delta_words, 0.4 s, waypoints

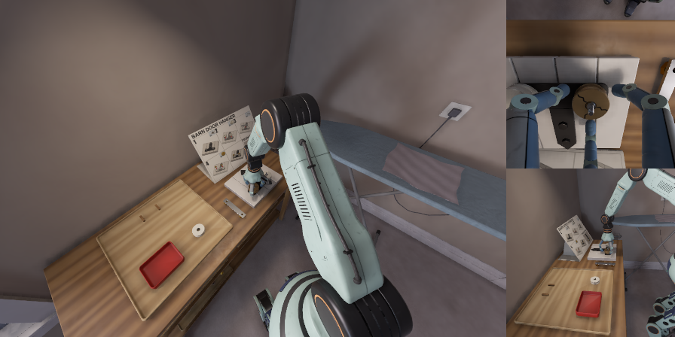R 4 735 511, 0 100 0, -94 0 -34, 72, tips 0 -44 147, 38 22 146, -38 22 147. Base. Camera 790, 0 75 66, 100 0 0

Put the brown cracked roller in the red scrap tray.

R down 4 tipaway 0 close 3t500503500i497499500m503498500 B499500500
